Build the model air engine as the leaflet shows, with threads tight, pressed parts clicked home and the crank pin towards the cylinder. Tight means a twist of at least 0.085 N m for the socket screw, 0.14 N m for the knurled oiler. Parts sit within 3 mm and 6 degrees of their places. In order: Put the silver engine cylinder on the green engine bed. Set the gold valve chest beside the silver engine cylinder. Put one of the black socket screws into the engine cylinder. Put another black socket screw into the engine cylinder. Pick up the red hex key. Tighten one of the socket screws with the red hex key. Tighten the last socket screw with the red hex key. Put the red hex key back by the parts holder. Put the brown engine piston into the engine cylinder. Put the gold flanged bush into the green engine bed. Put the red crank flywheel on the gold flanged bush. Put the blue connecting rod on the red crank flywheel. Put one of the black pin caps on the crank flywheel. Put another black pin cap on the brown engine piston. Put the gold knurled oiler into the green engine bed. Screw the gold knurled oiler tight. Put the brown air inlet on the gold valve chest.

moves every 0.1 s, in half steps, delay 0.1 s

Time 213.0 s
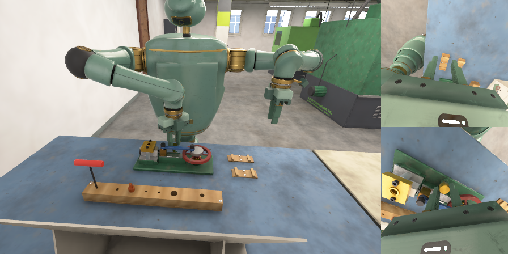C528 R485606406500600500580500561024e417527399 L578578407500600500492500400034e628530458

R502502499
hold
hold
hold
R499502502
R499502504
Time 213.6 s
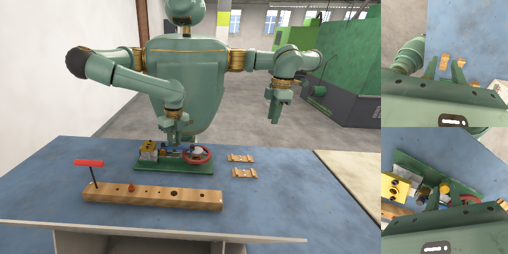C528 R485606406500600500580500561024e417527399 L578578407500600500492500400034e628531458

hold
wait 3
R500500500
hold
R500504500
R499508502
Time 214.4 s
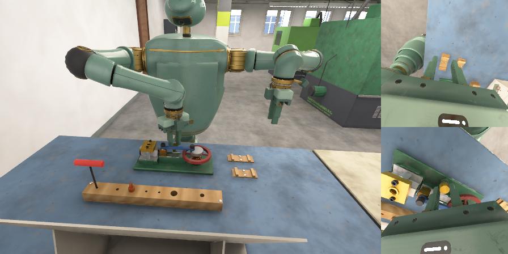C528 R485606406500600500580500561024e417527399 L578578407500600500492500400034e628531458

R500498500
R499498502
R500500500
hold
hold
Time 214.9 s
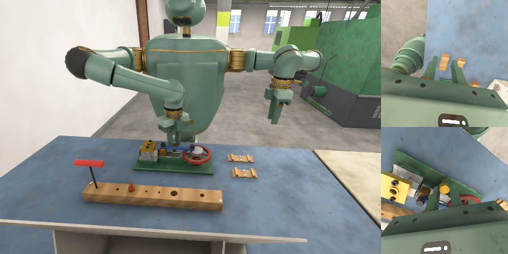C528 R485606406500600500580500561024e417527399 L578579407500600500492500400034e628531458

hold
hold
hold
hold
R498502501
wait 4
R498502499
R498502501
hold
R501502502
hold
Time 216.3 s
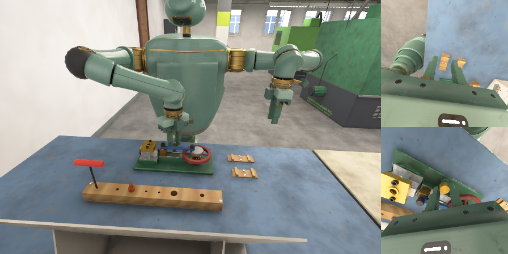C528 R485606406500600500579500561024e417527399 L578578407500600500492500400034e628530458

hold
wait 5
R501508502
R501514502
R498498501
hold
